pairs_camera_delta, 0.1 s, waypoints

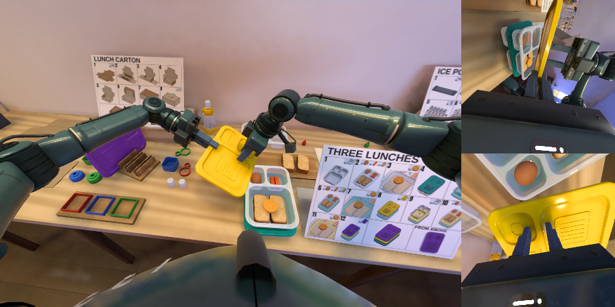R 40 1 552, -41 54 74, -34 66 -67, 30. L -52 -22 535, 85 52 8, 40 -54 -74, 6. Base. Head 6 45. Camera 578, 0 -71 -70

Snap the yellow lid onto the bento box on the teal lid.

R: position x=-1 y=+1 z=+2 rotation rx=+0.1 ry=+0.0 rz=+0.0 | L: position x=-1 y=+0 z=+0 rotation rx=-0.1 ry=+0.2 rz=-0.1 grip=-6 | base forward=+0 left=+0 turn_left=+0.0 | head pan=-0.3 tilt=+0.0
